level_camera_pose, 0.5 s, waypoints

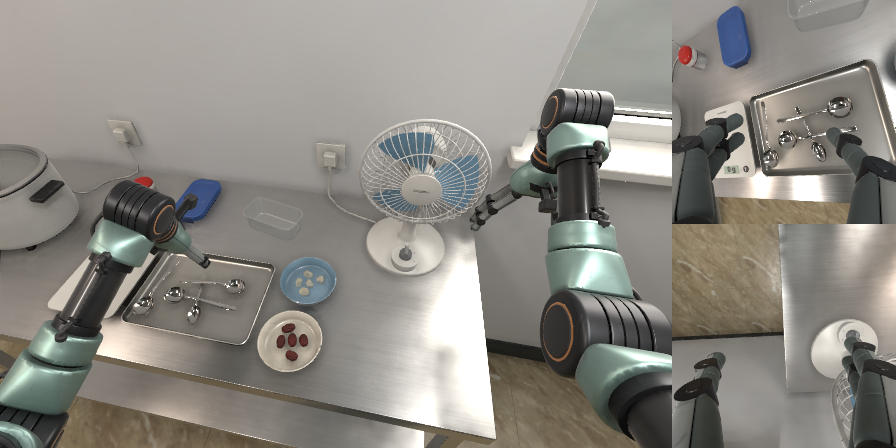R 349 486 464, 0 100 0, -98 0 19, 126, tips 0 -75 146, 12 74 147, -12 74 147. L -320 549 461, -17 88 44, 83 37 -42, 91, tips 0 56 146, 12 -52 147, -12 -52 147. Camera 718, 0 72 69, 100 0 0
R587621366500600500402500519126t500500500i500500500m500500500 L420637365483588544583537458091t500500500i500500500m500500500

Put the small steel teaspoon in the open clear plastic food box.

L411660355486579560572550452075t500494500i500504500m500504500
